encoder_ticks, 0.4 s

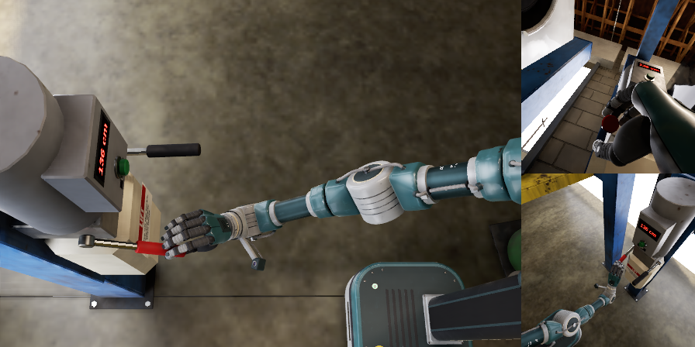R joints 44 7 -47 16 -152 -84 -166, 708 -92 1050, 89 43 15, -16 -1 99, 39, tips 15 21 125, 21 73 125, 4 78 126, -12 73 121, -27 75 109. Torso joints 854. Camera 535 82 2050, 0 -32 -95, -100 0 0
2544,2133,1510,2229,322,1094,158,39,15,21,125,21,73,125,4,78,126,-12,73,121,-27,75,109,854

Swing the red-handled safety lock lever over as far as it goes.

2545,2132,1507,2226,324,1125,167,26,15,21,125,22,72,125,4,69,125,-12,73,121,-27,75,109,853
